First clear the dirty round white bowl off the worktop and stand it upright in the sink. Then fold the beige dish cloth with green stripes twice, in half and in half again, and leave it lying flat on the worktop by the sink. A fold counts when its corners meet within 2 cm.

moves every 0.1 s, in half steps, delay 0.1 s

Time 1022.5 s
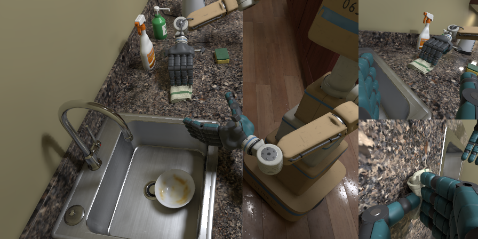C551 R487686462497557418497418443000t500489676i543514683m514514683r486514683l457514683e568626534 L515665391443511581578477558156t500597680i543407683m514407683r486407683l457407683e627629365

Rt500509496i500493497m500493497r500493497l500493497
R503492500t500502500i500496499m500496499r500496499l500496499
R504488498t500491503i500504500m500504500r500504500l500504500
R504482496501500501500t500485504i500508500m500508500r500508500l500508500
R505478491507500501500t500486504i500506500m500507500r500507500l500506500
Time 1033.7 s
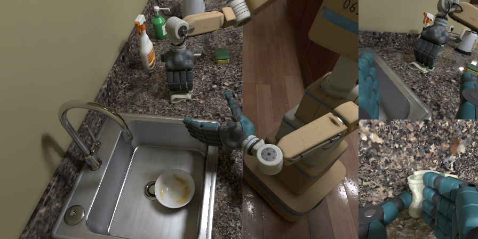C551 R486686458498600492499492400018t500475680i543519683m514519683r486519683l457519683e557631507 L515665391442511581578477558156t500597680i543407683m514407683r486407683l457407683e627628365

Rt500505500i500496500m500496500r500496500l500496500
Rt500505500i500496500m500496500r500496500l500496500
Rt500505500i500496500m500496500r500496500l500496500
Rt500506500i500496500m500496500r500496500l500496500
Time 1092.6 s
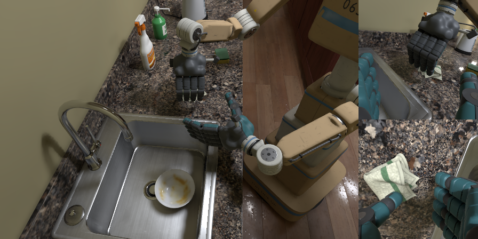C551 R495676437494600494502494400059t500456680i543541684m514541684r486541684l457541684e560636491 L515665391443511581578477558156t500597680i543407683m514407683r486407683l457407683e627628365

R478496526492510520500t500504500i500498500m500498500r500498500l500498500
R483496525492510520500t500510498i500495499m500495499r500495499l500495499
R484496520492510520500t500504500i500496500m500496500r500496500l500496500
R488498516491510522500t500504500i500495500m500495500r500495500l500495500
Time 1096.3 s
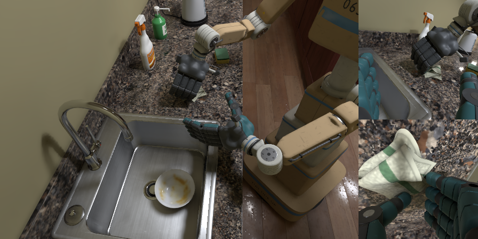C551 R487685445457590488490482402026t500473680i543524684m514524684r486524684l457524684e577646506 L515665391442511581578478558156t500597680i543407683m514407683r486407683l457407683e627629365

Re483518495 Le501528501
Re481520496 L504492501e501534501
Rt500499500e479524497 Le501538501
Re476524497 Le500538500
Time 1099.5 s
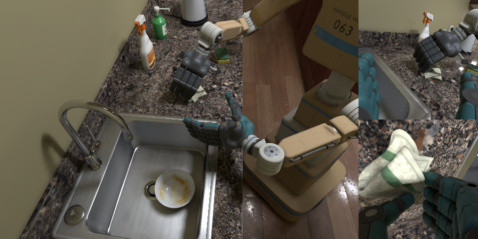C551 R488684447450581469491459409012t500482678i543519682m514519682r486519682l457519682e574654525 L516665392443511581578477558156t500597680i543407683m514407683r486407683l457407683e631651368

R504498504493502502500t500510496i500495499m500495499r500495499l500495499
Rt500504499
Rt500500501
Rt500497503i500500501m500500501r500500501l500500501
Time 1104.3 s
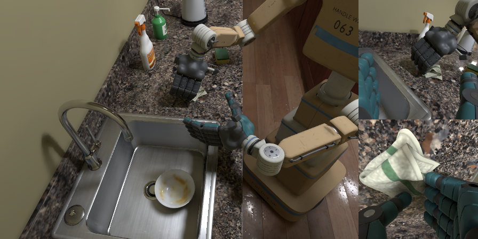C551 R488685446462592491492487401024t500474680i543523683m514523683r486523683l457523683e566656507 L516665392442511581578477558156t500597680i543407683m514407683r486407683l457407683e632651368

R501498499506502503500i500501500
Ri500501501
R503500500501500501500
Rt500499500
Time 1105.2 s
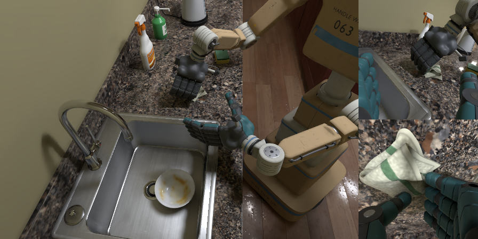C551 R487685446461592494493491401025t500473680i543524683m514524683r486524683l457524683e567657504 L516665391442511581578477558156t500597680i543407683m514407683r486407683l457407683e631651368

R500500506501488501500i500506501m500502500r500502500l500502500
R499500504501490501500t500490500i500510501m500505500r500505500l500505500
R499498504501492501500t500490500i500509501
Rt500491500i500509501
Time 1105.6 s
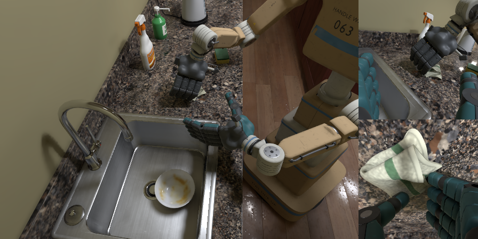C551 R487685446460591492502492400035t500468680i543529684m514529684r486529684l457529684e567656507 L516665391442511581578477558156t500597680i543407683m514407683r486407683l457407683e631651368

R503500500501498501500
Rt500497500i500503500
Rt500504500i500499500m500498500r500498500l500498500
R503498500t500509498i500497499m500496499r500496499l500496499
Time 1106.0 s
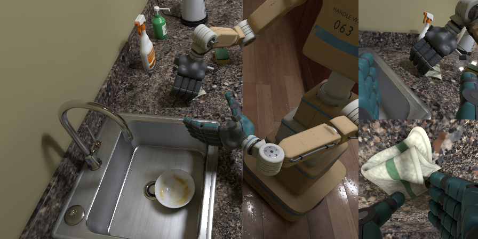C551 R487685447460591492504493400046t500461680i543532684m514532684r486532684l457532684e566656507 L516665392442511581578477558156t500597680i543407683m514407683r486407683l457407683e631651368

Rt500513498i500495499m500495499r500495499l500495499
hold
Rt500506499
Rt500502500i500498500m500498500r500498500l500498500
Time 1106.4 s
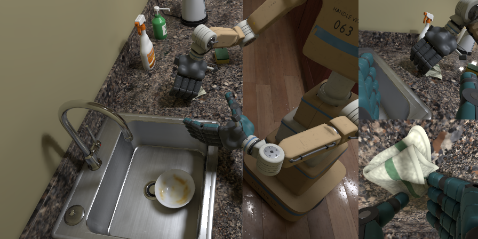C551 R486685447461591492504492400033t500470679i543528683m514528683r486528683l457528683e566656507 L515665391442511581578477558156t500597680i543407683m514407683r486407683l457407683e631651368

hold
Rt500499501
R503500503499496501500t500497502i500501501m500501501r500501501l500501501
R502500504496492502500t500495502i500503501m500503501r500503501l500503501
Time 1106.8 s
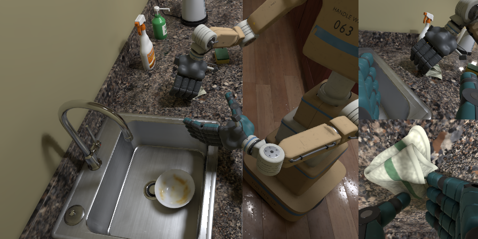C551 R487685447460591492504492400030t500471679i543527683m514527683r486527683l457527683e566656507 L516665391442511581578477558156t500597680i543407683m514407683r486407683l457407683e632651368

R502500504499490501500t500490501i500509501m500509501r500509501l500509501
R502500504501492501500t500490500i500510500m500509500r500509500l500509500
Rt500490500i500509500
Rt500492500i500507500
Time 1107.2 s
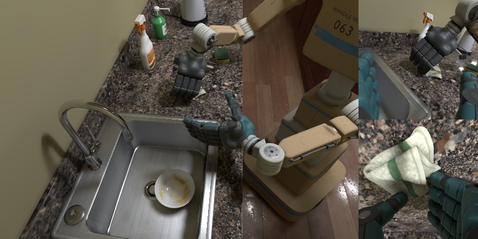C551 R486685447461591488510491401043t500465680i543533684m514533684r486533684l457533684e566655510 L516665392442511581578477558156t500597680i543407683m514407683r486407683l457407683e632651368

R503500500
hold
Ri500503500
Rt500503500i500499500m500499500r500499500l500499500
Rt500507499i500498500m500498500r500498500l500498500
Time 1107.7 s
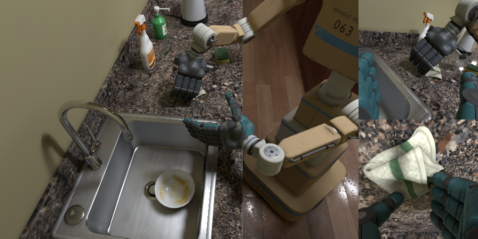C551 R486685447461591488510491401053t500458680i543537683m514537683r486537683l457537683e566655511 L516665391442511581578477558156t500597680i543407683m514407683r486407683l457407683e631651368

Rt500510499i500497500m500497500r500497500l500497500
Rt500508499
Ri500497500m500497500r500497500l500497500
Ri500497500m500497500r500497500l500497500
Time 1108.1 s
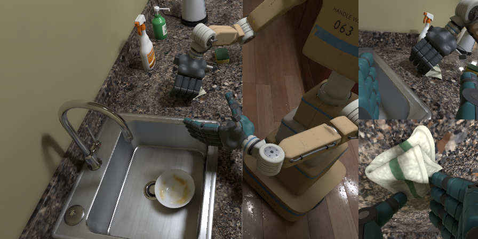C551 R486685447461591488510491401043t500465679i543534683m514534683r486534683l457534683e566655511 L516665391442511581578477558156t500597680i543407683m514407683r486407683l457407683e631651368

Rt500501500
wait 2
R503496503
R503494503t500499501
R503490500t500498501
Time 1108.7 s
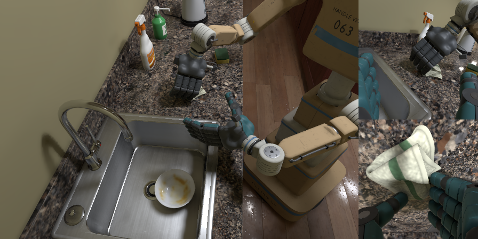C551 R486685447461591488510491401040t500467679i543532683m514532683r486532683l457532683e566655511 L515665391442511581578477558156t500597680i543407683m514407683r486407683l457407683e631651368

R504484498
R503476497
R503470497
R505468494
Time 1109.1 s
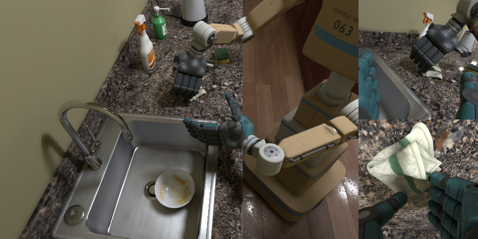C551 R486682447460591488510491401041t500465680i543532683m514532683r486532683l457532683e565654511 L515665392443511581578477558156t500597680i543407683m514407683r486407683l457407683e632651368

R508470491500498500500t500496500i500504500m500504500r500504500l500504500
R515476495500488497500t500494500i500506500m500506500r500506500l500506500
R524484500503478494500t500497500i500503500m500503500r500503500l500503500
R528486502503474494500t500495500i500504500m500504500r500504500l500504500
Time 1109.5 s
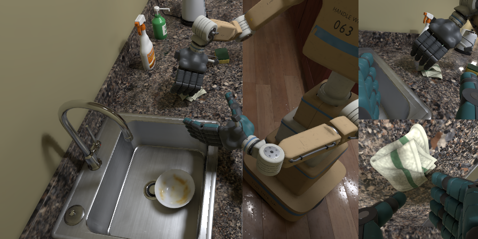C551 R489677446463592486519492402049t500462680i543536683m514536683r486536683l457536683e563651512 L516665391442511581578477558156t500597680i543407683m514407683r486407683l457407683e632652368

R531486499501472493500
R531486502501472493500t500496500i500503500m500503500r500503500l500503500
R531484502501472493500t500497500i500503500m500503500r500503500l500503500
R530484500502472491500t500497500
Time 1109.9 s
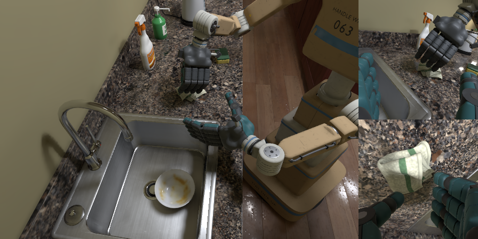C551 R495675446471594480538492408055t500459680i543539683m514539683r486539683l457539683e561648518 L516665391443511581578477558156t500597680i543407683m514407683r486407683l457407683e632651368

R527486500502472491500t500497500i500502500m500502500r500502500l500502500
R527486500502472491500
R526488502501476493500
R517490502501486496500
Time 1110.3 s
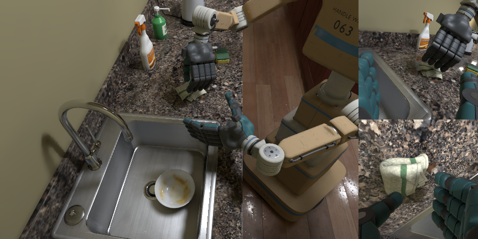C551 R500673446480595477554491416058t500457680i543540683m514540683r486540683l457540683e560645520 L515665391443511581578477558156t500597680i543407683m514407683r486407683l457407683e632651368

hold
R503496500500498500500
hold
hold
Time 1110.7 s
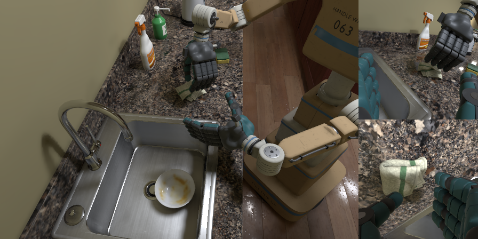C551 R502672446483596476558490419059t500456680i543541683m514541683r486541683l457541683e559644521 L516665391442511581578477558156t500597680i543407683m514407683r486407683l457407683e632651368

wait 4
R503494500
hold
hold
hold
R504496498500496500500t500501500
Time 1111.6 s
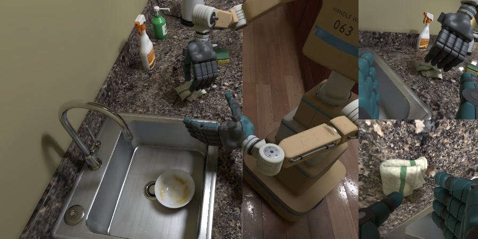C551 R502672446483596476558490419059t500456680i543541683m514541683r486541683l457541683e559644521 L516665391442511581578477558156t500597680i543407683m514407683r486407683l457407683e632651368

R507496493501492499500t500505500i500499500m500499500r500499500l500499500
R509496487501486499500t500500501i500501500m500501500r500501500l500501500
R511496483503482497500t500505500i500498500m500498500r500498500l500498500
R511498483501478496500t500502500
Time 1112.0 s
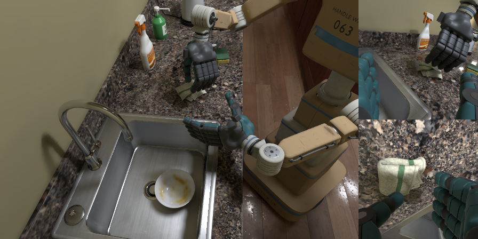C551 R503672444486596476564490424057t500458680i543541683m514541683r486541683l457541683e558644519 L516665391442511581578477558156t500597680i543407683m514407683r486407683l457407683e632651368

R508500483503474494500t500505500i500493500m500493500r500493500l500493500
R509502484503474494500t500505500i500496500m500496500r500496500l500496500
R511502485503474494500i500494500m500494500r500494500l500494500
R509502487503472497500t500505500
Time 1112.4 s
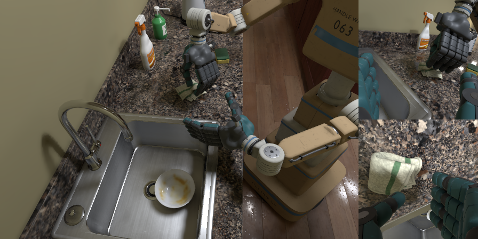C551 R504673440495597476577488437048t500462680i543536683m514536683r486536683l457536683e557645514 L515665391442511581578477558156t500597680i543407683m514407683r486407683l457407683e632652368

R507504490503472497500t500505500i500494500m500494500r500494500l500494500
R505504491501474496500t500505500
R505506494503474494500t500507500i500494500m500494500r500494500l500494500
R504508496504474496500t500503500i500495500m500495500r500495500l500495500
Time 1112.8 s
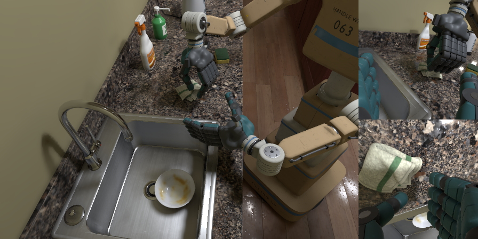C551 R505675438504597477589486457036t500468680i543529683m514529683r486529683l457529683e555646507 L516665391442511581578477558156t500597680i543407683m514407683r486407683l457407683e632652368

R504508496503474497500t500505499i500499500m500499500r500499500l500499500
R506510497501476496500t500501500i500499500m500499500r500499500l500499500
R504512498501480496500t500504500i500496500m500496500r500496500l500496500
R501516501501488499500t500504500
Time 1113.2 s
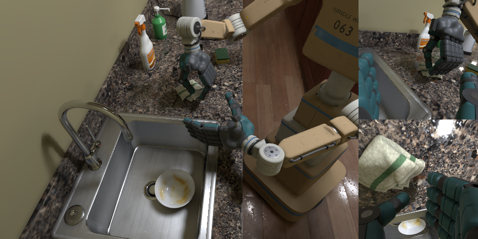C551 R506678438511597480595483472031t500470680i543527683m514527683r486527683l457527683e554646504 L515665391442511581578477558156t500597680i543407683m514407683r486407683l457407683e632652368

R500518503
R500516503501500501500t500504500i500496500m500496500r500496500l500496500
R500510503t500504500i500496500m500496500r500496500l500496500
R501504501
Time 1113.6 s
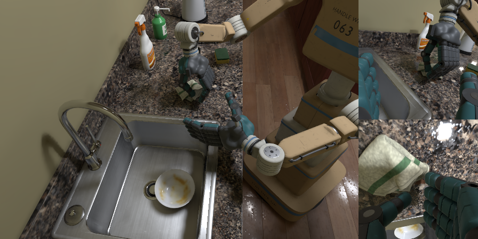C551 R505683438512597481596483476020t500475680i543521683m514521683r486521683l457521683e555648502 L516665391442511581578477558156t500597680i543407683m514407683r486407683l457407683e632652368

Ri500500501m500500501r500500501l500500501
Rt500508497i500497499m500497499r500497499l500497499
Rt500499500i500501500m500501500r500501500l500501500
R504496501t500504498i500498499m500498499r500498499l500498499
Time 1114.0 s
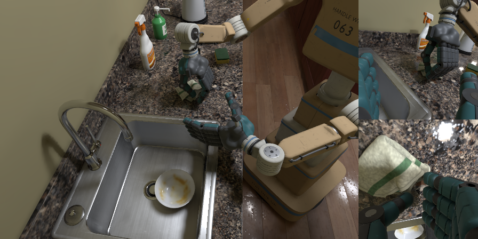C551 R505683438512597481596484476015t500479679i543519683m514519683r486519683l457519683e555648502 L515665391442511581578477558156t500597680i543407683m514407683r486407683l457407683e632652368

R507498501501496501500t500498501i500501500m500501500r500501500l500501500
R509502502500492503500t500503500i500499500m500499500r500499500l500499500
R511504502502490504500t500507498i500497499m500497499r500497499l500497499
R510504504500490503500t500509497i500496499m500496499r500496499l500496499
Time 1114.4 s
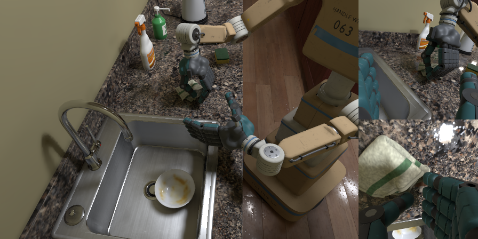C551 R506684439511598482597485479014t500479679i543519683m514519683r486519683l457519683e556648502 L515665391442511581578477558156t500597680i543407683m514407683r486407683l457407683e632652368

R507506504497492503500
R504506504497496503500t500496502i500502501m500502501r500502501l500502501
R503506506499498501500t500493503
R503506506500498500500
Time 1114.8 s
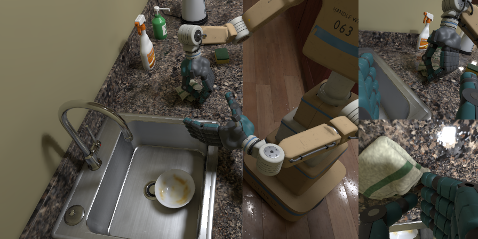C551 R506686440510598481598487484009t500483678i543518683m514518683r486518683l457518683e558650504 L516665391442511581578477558156t500597680i543407683m514407683r486407683l457407683e632652368

R504506504499498499500
R504504501
Rt500498501
R503500500
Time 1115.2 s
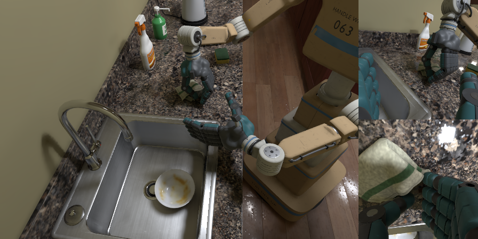C551 R507687440511598481598486485013t500480679i543518683m514518683r486518683l457518683e558650505 L516665391442511581578477558156t500597680i543407683m514407683r486407683l457407683e632652368

hold
Rt500497502i500501501
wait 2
R504500501499500504500
R504500501498500509500t500496501
R506500500496502510500
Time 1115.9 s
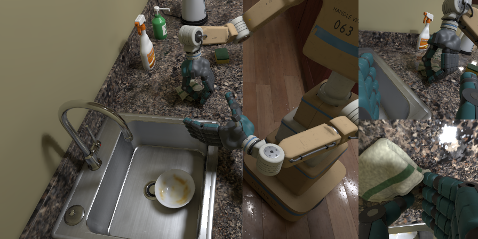C551 R507687440508598480598489486014t500479680i543519683m514519683r486519683l457519683e559651506 L516665391443511581578477558156t500597680i543407683m514407683r486407683l457407683e631651368

R506500500498502509500t500496501
hold
hold
R501502499499500501500
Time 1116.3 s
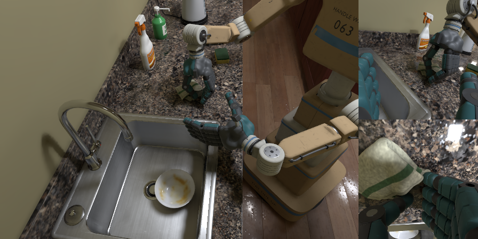C551 R507687440504598480599492485016t500477681i543519683m514519683r486519683l457519683e561651507 L516665391443511581578477558156t500597680i543407683m514407683r486407683l457407683e631651368

Ri500500501
hold
Rt500499500
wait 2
R501504499500494500500t500495500i500505501m500504500r500504500l500504500
R501504496501488499500i500505502m500503500r500503500l500503500
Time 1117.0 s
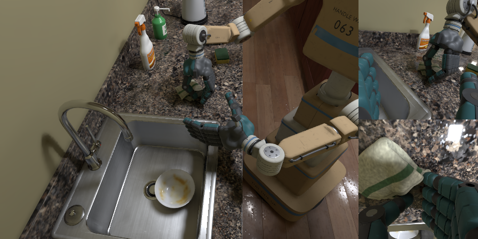C551 R507687440505598480599492486016t500477681i543519683m514519683r486519683l457519683e560651507 L516665391442511581578477558156t500597680i543407683m514407683r486407683l457407683e631651368

R501504496500488500500t500492500i500508502m500506500r500506500l500506500
R500504497499488501500t500494500m500503500r500503500l500503500
R501504499499488501500t500490500i500510501m500506500r500506500l500506500
R503502497500488503500t500492500m500503500r500503500l500503500
